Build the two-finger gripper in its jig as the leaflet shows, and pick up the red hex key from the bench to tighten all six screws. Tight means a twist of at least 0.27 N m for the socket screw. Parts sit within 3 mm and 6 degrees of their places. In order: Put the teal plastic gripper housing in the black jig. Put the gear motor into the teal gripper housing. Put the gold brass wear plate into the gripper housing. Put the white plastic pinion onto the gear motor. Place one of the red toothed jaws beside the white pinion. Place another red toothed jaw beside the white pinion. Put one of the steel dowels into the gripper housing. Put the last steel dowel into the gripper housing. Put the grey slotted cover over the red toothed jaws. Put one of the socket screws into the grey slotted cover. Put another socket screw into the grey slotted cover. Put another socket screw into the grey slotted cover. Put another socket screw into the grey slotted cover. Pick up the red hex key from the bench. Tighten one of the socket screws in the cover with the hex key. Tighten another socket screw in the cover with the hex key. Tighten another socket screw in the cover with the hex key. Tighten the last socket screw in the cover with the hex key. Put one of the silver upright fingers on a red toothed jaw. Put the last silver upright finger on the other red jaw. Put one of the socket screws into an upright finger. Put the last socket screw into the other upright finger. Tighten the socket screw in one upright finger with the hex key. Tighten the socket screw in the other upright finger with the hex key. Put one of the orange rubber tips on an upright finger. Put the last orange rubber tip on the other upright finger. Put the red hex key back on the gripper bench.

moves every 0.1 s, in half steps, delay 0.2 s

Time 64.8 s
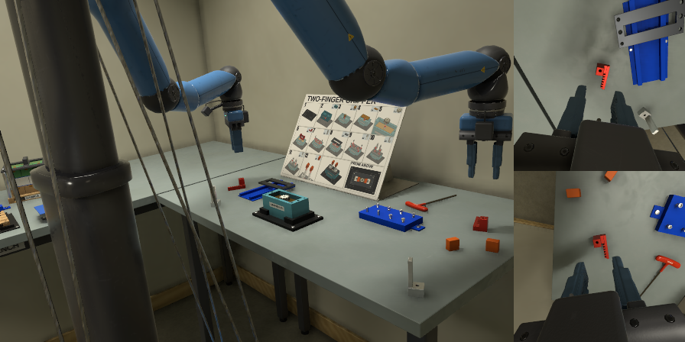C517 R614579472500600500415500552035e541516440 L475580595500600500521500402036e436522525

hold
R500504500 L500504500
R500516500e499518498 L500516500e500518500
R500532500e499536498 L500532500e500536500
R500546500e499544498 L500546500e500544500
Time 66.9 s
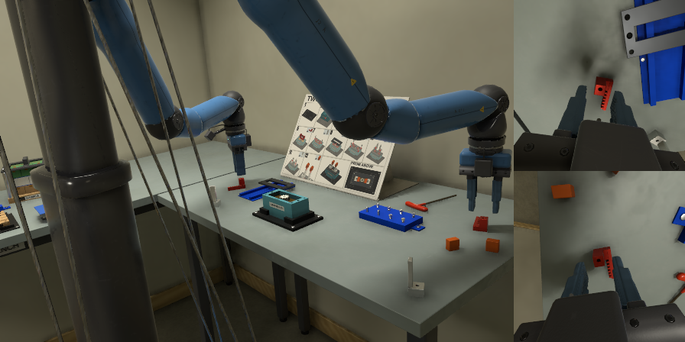C517 R614600472501600500415500553028e542533440 L475600595500600500521500402028e436540525

R500518500 L499520498
R501516502500500500500 L500518500
R500514500 L500514500
R500510500500500500503 L500510500500502500503
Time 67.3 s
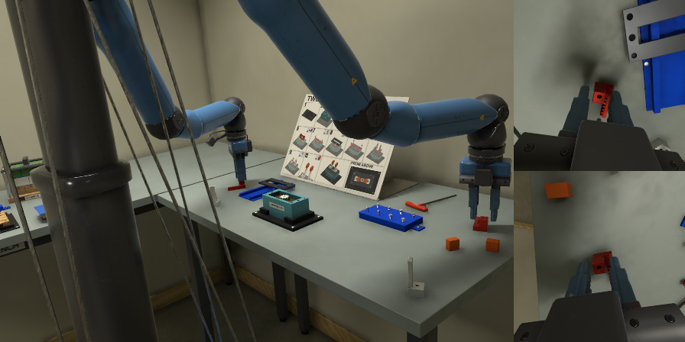C517 R614604472501600500415500553028e542532440 L475604595500600500521500402028e436540525

R500508500 L500508500
R502504499 L500504500
hold
R500500500500500500496 L499500498500500500496
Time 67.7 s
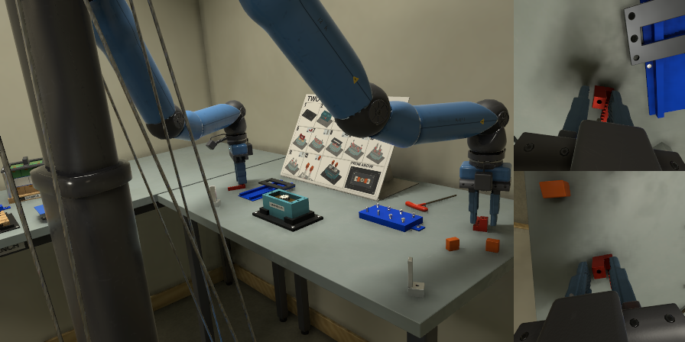C517 R615606472500600500415500553031e543532440 L475607595500600500520500402031e436539526

hold
hold
L500500500500498500506
hold
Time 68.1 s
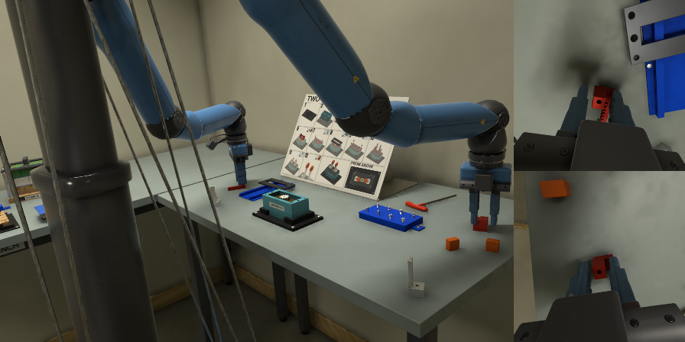C517 R615606472500600500415500553027e543532440 L475607594500600500520500402031e436540525

hold
R499500498500500500482 L500498500500502500482
hold
hold
